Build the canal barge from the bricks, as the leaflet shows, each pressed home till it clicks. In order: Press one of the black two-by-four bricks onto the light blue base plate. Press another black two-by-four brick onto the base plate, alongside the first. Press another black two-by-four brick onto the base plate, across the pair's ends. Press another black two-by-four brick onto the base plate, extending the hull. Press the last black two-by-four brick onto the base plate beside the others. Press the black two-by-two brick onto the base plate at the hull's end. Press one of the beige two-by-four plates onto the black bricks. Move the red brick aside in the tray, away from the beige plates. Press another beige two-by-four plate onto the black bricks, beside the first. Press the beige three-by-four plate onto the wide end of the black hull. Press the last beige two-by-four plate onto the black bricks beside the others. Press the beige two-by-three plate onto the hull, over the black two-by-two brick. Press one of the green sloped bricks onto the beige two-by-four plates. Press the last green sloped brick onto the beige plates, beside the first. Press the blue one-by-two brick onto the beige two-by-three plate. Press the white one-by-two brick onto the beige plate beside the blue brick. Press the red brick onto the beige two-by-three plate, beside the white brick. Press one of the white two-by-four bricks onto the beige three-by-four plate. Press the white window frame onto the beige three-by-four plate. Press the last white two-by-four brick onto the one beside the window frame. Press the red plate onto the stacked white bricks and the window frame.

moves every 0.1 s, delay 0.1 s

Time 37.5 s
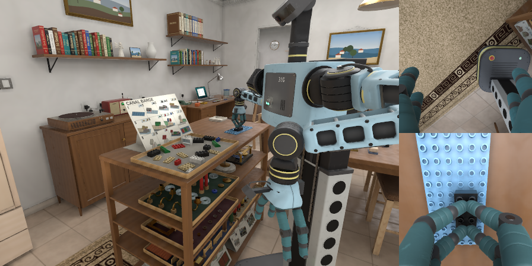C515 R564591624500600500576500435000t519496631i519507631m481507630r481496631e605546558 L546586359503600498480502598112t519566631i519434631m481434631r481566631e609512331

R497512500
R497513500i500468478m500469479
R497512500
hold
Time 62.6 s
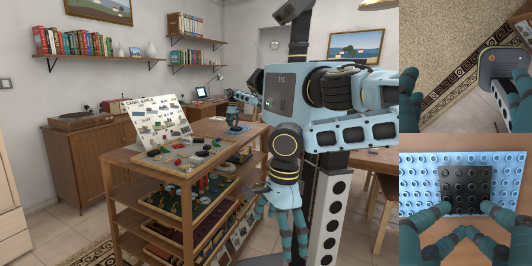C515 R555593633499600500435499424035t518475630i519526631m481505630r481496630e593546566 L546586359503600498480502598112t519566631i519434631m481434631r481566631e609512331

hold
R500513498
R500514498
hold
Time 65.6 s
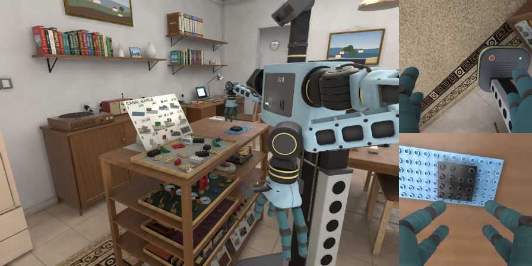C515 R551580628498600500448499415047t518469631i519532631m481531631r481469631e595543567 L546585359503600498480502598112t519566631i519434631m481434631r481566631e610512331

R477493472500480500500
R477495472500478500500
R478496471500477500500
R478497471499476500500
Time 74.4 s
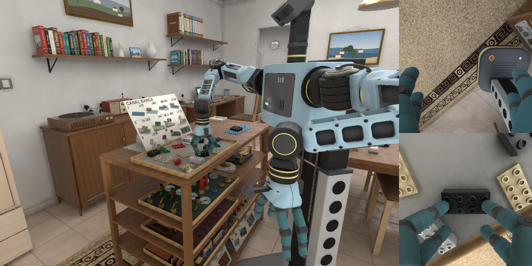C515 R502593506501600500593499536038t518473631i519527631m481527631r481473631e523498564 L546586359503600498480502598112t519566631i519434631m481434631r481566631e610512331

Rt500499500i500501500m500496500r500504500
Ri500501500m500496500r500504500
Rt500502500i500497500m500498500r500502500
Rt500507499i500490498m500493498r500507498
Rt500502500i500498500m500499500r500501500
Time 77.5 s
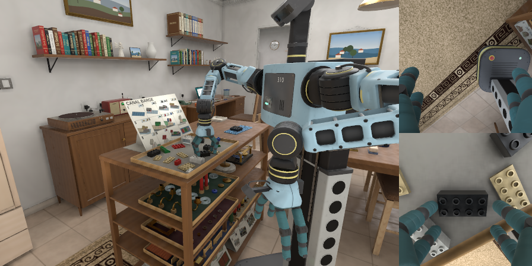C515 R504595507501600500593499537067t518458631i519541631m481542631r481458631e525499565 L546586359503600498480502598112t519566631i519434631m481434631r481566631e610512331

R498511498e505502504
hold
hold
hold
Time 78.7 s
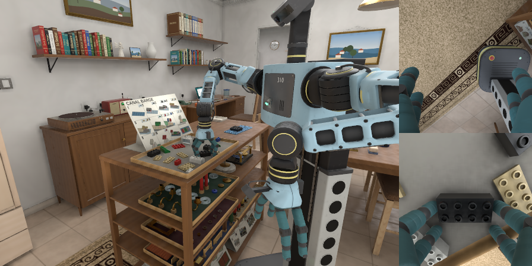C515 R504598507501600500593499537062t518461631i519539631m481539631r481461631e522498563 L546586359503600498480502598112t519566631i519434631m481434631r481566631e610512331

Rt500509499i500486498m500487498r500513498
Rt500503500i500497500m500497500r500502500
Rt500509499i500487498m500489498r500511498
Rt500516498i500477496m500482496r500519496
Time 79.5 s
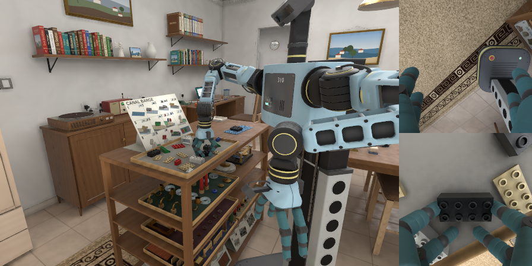C515 R504597507501600500593499537053t518466631i519535631m481518628r481483628e522498564 L546586359503600498480502598112t519566631i519434631m481434631r481566631e610512331

Rt500507500i500491500m500507502r500493502
Rt500506500i500491500m500506502r500494502
Rt500505500i500492500m500505501r500495501
Ri500493500m500504501r500496501
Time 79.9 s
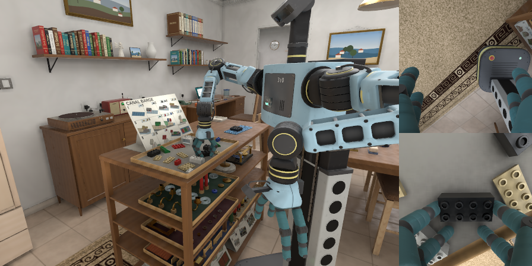C515 R504597507501600500593499537054t518466631i519536632m481526631r481474631e522498563 L546586359503600498480502598112t519566631i519434631m481434631r481566631e610512331

R498503499t500504499i500493499m500503500r500497500
R498502499m500503500r500497500
R498500499i500493499
R498498498
R498493498i500494500
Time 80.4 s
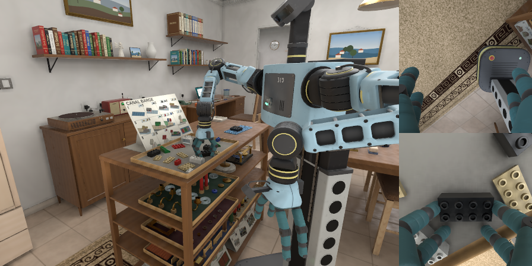C515 R504597507501600500593499537054t518466631i519536631m481529631r481471631e523498564 L546586359503600498480502598112t519566631i519434631m481434631r481566631e610512331

R498487499t500504500
R497479501501501500500
R495474505
R493471514501503500500
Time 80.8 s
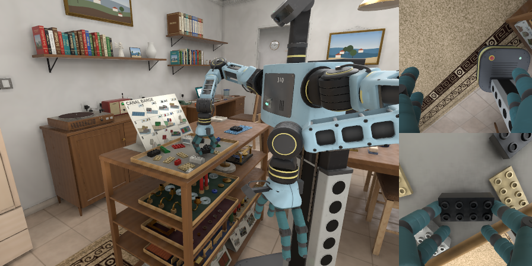C515 R504592508500600500593499537053t518466631i519536631m481529631r481471631e525497565 L546586359503600498480502598112t519566631i519434631m481434631r481566631e610512331

R490472524500505500500e559547539
R490476533500506500500e572582539
R492481541500507500500t500503500e577604528
R495486548500510499500
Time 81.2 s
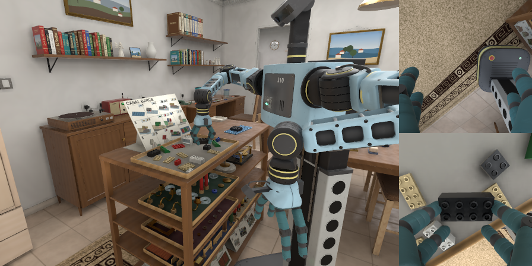C515 R501582517499600500595501532053t518466631i519536631m481529631r481471631e539505575 L546585359503600498480502598112t519566631i519434631m481434631r481566631e610512331

R496490557502514498500
R498493565502517498500
R501495568502518498500e557542492
R504497569502519498500
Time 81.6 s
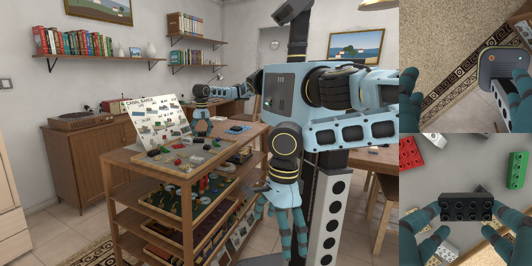C515 R500578534500600498598500519054t518466631i519536632m481529631r481471631e558532578 L546586359503600498480502598112t519566631i519434631m481434631r481566631e610512331

R507497569503519499500e545517492
R509497568503519499500
R511498568503519499500
R514499567502519499500
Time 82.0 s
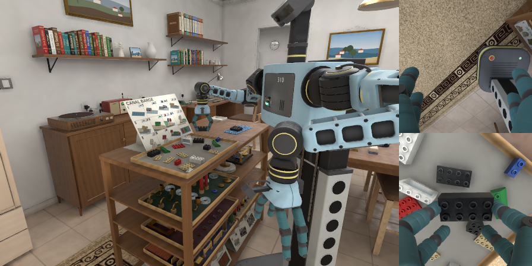C515 R502577556501600499600499499054t518466631i519536632m481529631r481471631e570539576 L546585359503600498480502598112t519566631i519434631m481434631r481566631e610512331

R518499566502519499500
R522499565502519499500
R527499564502519499500
R531499561502519499500
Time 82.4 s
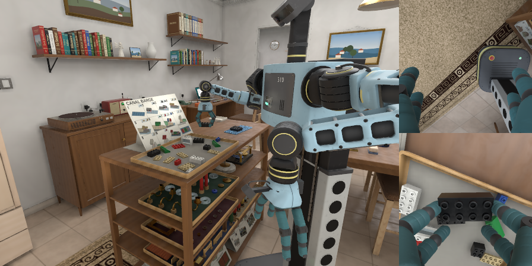C515 R507576577501600499598499479054t518466631i519536632m481529631r481471631e578542573 L546586359503600498480502598112t519566631i519434631m481434631r481566631e610512331

R535500558502519499500
R539500554502519499500
R543501551502519499500
R548501546501519500500
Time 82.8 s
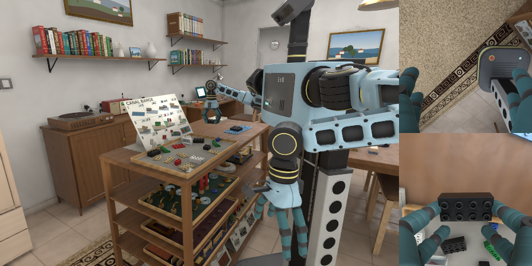C515 R518576595501600499592499460054t518466631i519536632m481529631r481471631e585544571 L546586359503600498480502598112t519566631i519434631m481434631r481566631e610512331

R553502542501518499500
R556505535501516499500
R558509529502514499500
R553516521502512499500
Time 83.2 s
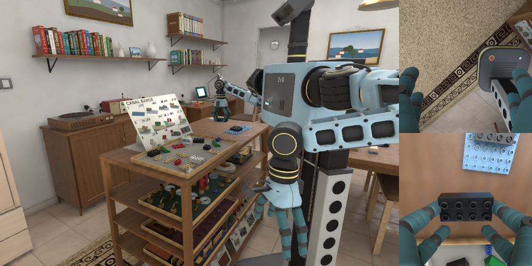C515 R534577609501600499583499444054t518466631i519536632m481529631r481471631e592544567 L546586359503600498480502598112t519566631i519434631m481434631r481566631e610512331

R545523514501509499500
R531529507501507499500e514510483
R518534502
R508532499
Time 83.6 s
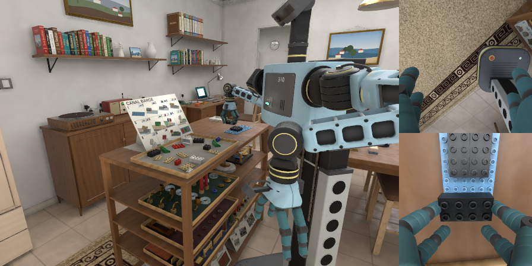C515 R548584614501600500577499436054t518466631i519536632m481529631r481471631e600546561 L546585359503600498480502598112t519566631i519434631m481434631r481566631e610512331

R502528498
R501520498
R500514498
hold
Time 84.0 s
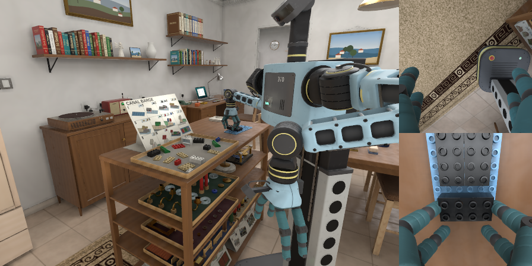C515 R549593614502600500576499435054t518466631i519536632m481529631r481471631e601549558 L546586359503600498480502598112t519566631i519434631m481434631r481566631e609512331

hold
hold
R499501498
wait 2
R500501500
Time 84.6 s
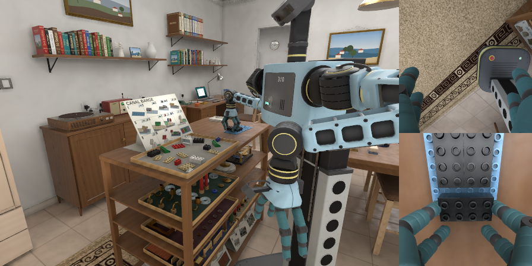C515 R549594614502600500576499435054t518466631i519536632m481529631r481471631e601550558 L546586359503600498480502598112t519566631i519434631m481434631r481566631e609512331

R502502502499500500500
R502503503
R502504503
R501504502
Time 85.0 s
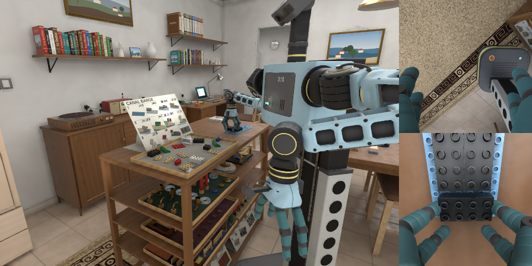C515 R550594615501600499576498435054t518466631i519536632m481529631r481471631e601550558 L546586359503600498480502598112t519566631i519434631m481434631r481566631e609512331

R500504500
R500504499
hold
R499503499
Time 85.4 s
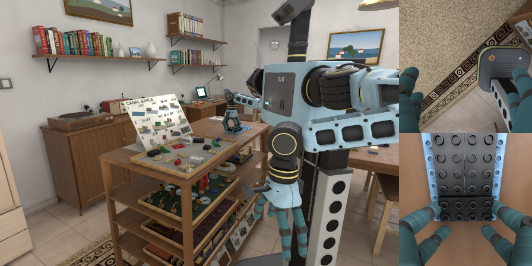C515 R550595615501600499576498435054t518466631i519536632m481529631r481471631e601550558 L546586359503600498480502598112t519566631i519434631m481434631r481566631e609512331

hold
hold
hold
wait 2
R499502499
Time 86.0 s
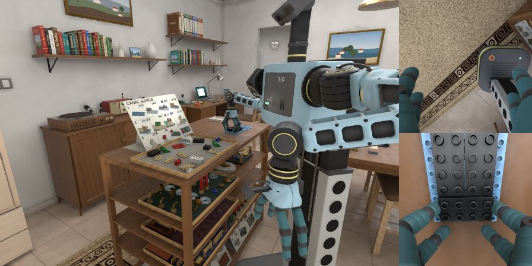C515 R550596615501600499576499435054t518466631i519536632m481529631r481471631e601550558 L546586359503600498480502598112t519566631i519434631m481434631r481566631e609512331

R499503499t500503500i500496500
Rt500501500i500499500
Rt500499500i500501500m500501500r500499500
Rt500496500i500503500m500504500r500496500
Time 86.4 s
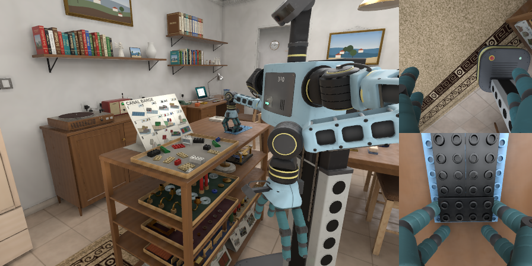C515 R550596615501600499576499435055t518466631i519537632m481529631r481471631e601550558 L546586359503600498480502598112t519566631i519434631m481434631r481566631e609512331

Rt500494500i500505500m500506500r500494500
Rt500490499i500511499m500513500r500487500
Rt500493499i500508499r500488500 L499502498
Rt500496500i500502500m500509500
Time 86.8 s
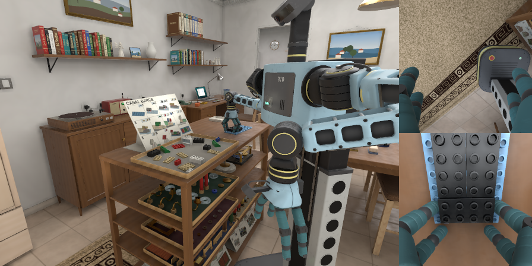C515 R550596616501600499576498435066t518460631i519541632m481535631r481465631e601550558 L546586359503600498480502598112t519566631i519434631m481434631r481566631e609512331

hold
Ri500498500
Rt500501500
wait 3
R499499498
R499496498
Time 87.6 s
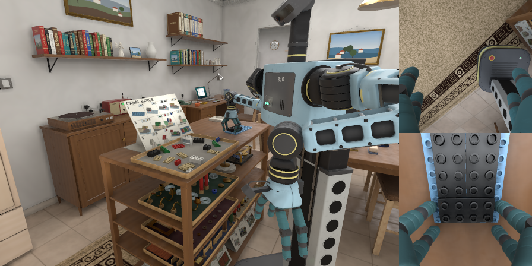C515 R550596616501600499576498435071t518457631i519544631m481543631r481457631e601550558 L546586359503600498480502598112t519566631i519434631m481434631r481566631e609512331

R499492498
R499488498e498499503
R499486498
R499486498500500501500
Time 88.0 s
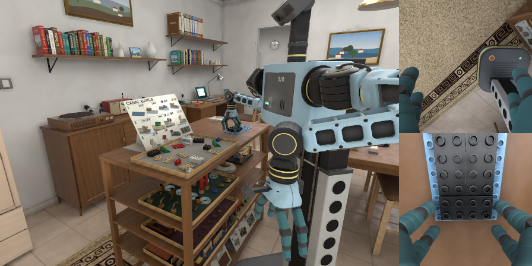C515 R550594615501600499576498435071t518457631i519544631m481543631r481457631e601549558 L546586359503600498480502598112t519566631i519434631m481434631r481566631e609512331

R499487498
hold
hold
hold
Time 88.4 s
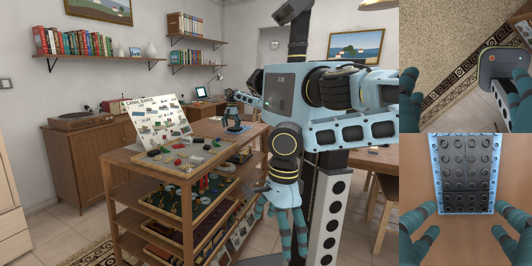C515 R550590615500600499576499435071t518457631i519544631m481543631r481457631e601549559 L546586359503600498480502598112t519566631i519434631m481434631r481566631e610512331

Rt500505500i500495500m500494500r500506500
hold
Rt500505500i500495500
Rt500505500i500495500m500495500r500505500
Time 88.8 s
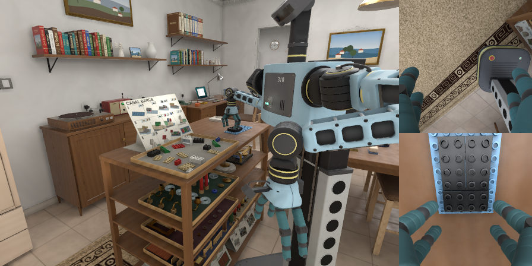C515 R550590615500600499576499435065t518460631i519541631m481540631r481460631e601549559 L546586359503600498480502598112t519566631i519434631m481434631r481566631e610512331

Rt500505500i500495500m500495500r500505500
Rt500505500i500495500m500495500r500505500
Rt500505500i500495500m500495500r500505500
Rt500505500i500495500m500495500r500505500
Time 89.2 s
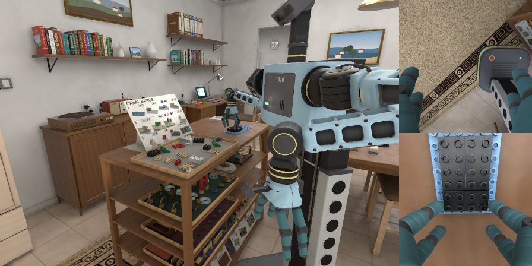C515 R550590615500600499576499435053t518466631i519535631m481534631r481466631e601549559 L546586359503600498480502598112t519566631i519434631m481434631r481566631e610512331

Rt500505500i500495500m500495500r500505500
Rt500505500i500495500m500495500r500505500
Rt500505500i500495500m500495500r500505500
Rt500505500i500495500m500495500r500505500
